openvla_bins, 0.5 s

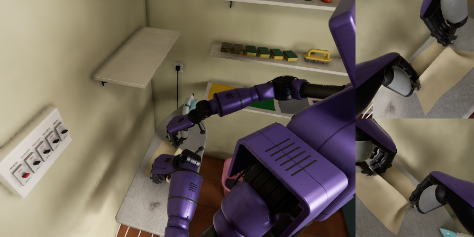R -5 169 1500, -2 73 68, -99 -9 7, 0, tips 22 73 216, 37 91 220, 7 87 218, -22 88 213, -48 92 191. L -62 349 1357, -1 73 68, 87 35 -36, 7, tips 27 -68 215, 36 -101 218, 7 -103 218, -22 -101 213, -48 -105 191. Camera 2089, 2 -73 -69

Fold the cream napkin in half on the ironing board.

128 128 128 128 128 128 0 128 128 128 128 128 128 128 128 128 128 128 128 128 128 128 128 128 128 128 128 128 0 129 120 126 128 132 127 128 132 127 128 130 128 128 131 128
